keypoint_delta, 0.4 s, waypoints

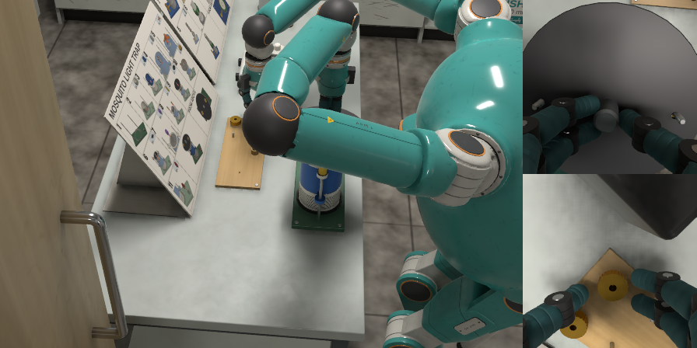R 1 1104 1346, 0 100 0, 64 0 -77, 34, tips 0 -26 145, 12 25 147, -12 25 146. L 136 921 1099, -2 100 -4, 5 4 100, 13, tips 0 15 145, 12 -16 146, -12 -14 146. Base. Camera 1140, 1 69 72, 100 -1 0

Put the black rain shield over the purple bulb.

R500509500497500504503500497t500500500i500499500m500500500 L476480448498500518505500486t500509500i500493500m500492500 B500500500
